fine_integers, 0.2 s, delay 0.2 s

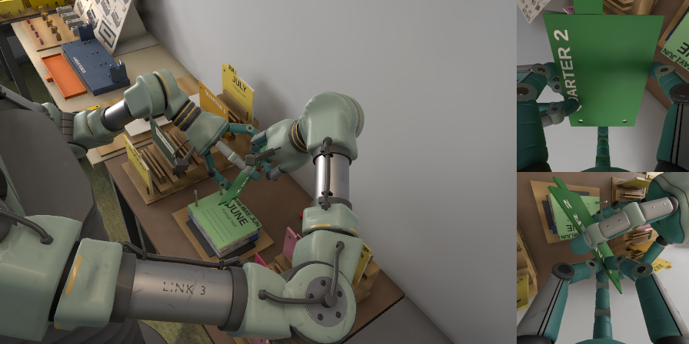R 518 -84 271, -7 57 -82, 53 72 46, 0, tips 0 -6 145, 8 5 146, -5 2 146. L 503 -58 234, 46 -71 -54, -50 30 -81, 123, tips 0 70 148, 59 -34 147, -61 -35 147. Base. Camera 137 -542 870, 43 53 -73, 81 -58 5
51755,-8420,27133,-7397,-26963,-8203,0,0,-630,14513,816,497,14601,-504,229,14589,50339,-5797,23371,-10724,24081,-14212,12314,0,7015,14758,5913,-3399,14745,-6106,-3497,14673,0,0,0

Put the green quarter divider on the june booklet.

51751,-8413,27140,-7397,-26959,-8202,3093,0,1578,12924,-2236,-1304,11936,2485,-1384,11921,50335,-5791,23384,-10724,24079,-14216,10284,0,5596,14781,4920,-2748,14709,-5273,-3131,14675,19,-14,-2
